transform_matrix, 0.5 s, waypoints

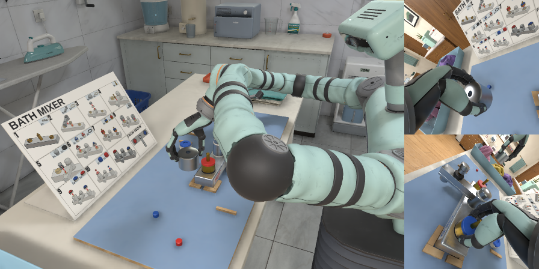R 547 -92 72, -1 1 -100, 17 98 1, 34, tips 13 17 104, 19 64 105, 5 64 105. L 547 217 184, 0 0 -100, -79 -61 0, 43, tips 13 -12 104, 20 -66 105, 5 -69 105. Base. Camera 265 759 587, 36 -79 -50, -92 -40 -3
right matrix: -0.985 0.173 -0.009 0.547 0.173 0.985 0.007 -0.092 0.010 0.006 -1.000 0.072; gripper: 0.034; thumb: 0.013 0.017 0.104; index: 0.019 0.064 0.105; middle: 0.005 0.064 0.105
left matrix: 0.612 -0.791 0.001 0.547 -0.791 -0.612 0.001 0.217 0.000 -0.001 -1.000 0.184; gripper: 0.043; thumb: 0.013 -0.012 0.104; index: 0.020 -0.066 0.105; middle: 0.005 -0.069 0.105
base: 0.000 0.000 0.000

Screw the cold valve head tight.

right matrix: -0.986 0.166 -0.003 0.547 0.166 0.986 0.005 -0.092 0.004 0.005 -1.000 0.072; gripper: 0.050; thumb: 0.013 0.008 0.104; index: 0.020 0.071 0.105; middle: 0.005 0.072 0.105
left matrix: 0.612 -0.791 0.001 0.547 -0.791 -0.612 0.002 0.217 -0.001 -0.002 -1.000 0.185; gripper: 0.028; thumb: 0.013 -0.028 0.101; index: 0.019 -0.059 0.104; middle: 0.005 -0.060 0.103
